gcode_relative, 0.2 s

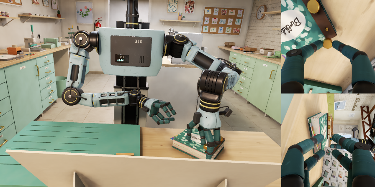R 303 188 69, 68 73 -12, 7 10 99, 14, tips 19 -15 131, 19 15 131, -19 15 131, -19 -15 131. L 514 265 72, 0 0 -100, 95 33 0, 16, tips 19 15 131, 19 -17 132, -19 -56 131, -19 56 131. Base. Camera 1062 40 441, -94 2 -33, 0 100 4

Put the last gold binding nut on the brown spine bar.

T1 G91 G1 X0.0 Y0.0 Z0.0 A0.0 B0.0 C0.0 S14.0
T2 G91 G1 X-2.8 Y6.4 Z-0.5 A0.0 B0.0 C0.0 S0.8
